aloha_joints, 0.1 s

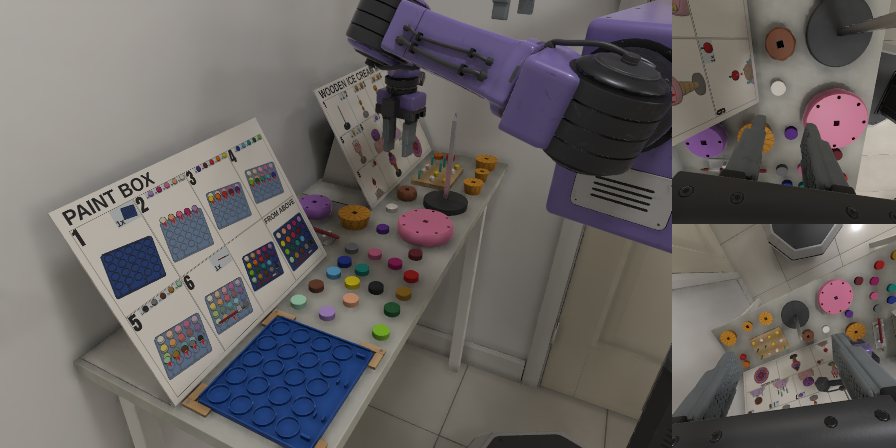R joints 170 40 42 112 -2 -107 80, 381 -187 1215, 0 0 -100, 0 100 0, 94. L joints 103 2 66 71 86 88 -51, 526 -46 941, -1 0 -100, -100 -2 1, 38. Torso joints 765. Base. Camera -70 778 1335, 60 -63 -50, -73 -69 0
[1.804, 0.032, 1.156, 1.235, 1.496, 1.528, -0.898, 0.40, 2.960, 0.690, 0.730, 1.959, -0.031, -1.873, 1.395, 1.00, 0.765, 0.000, 0.000, 0.000]

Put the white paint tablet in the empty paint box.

[1.784, 0.023, 1.155, 1.221, 1.488, 1.508, -0.829, 0.43, 2.961, 0.690, 0.730, 1.960, -0.030, -1.873, 1.396, 1.00, 0.765, 0.000, 0.000, 0.000]
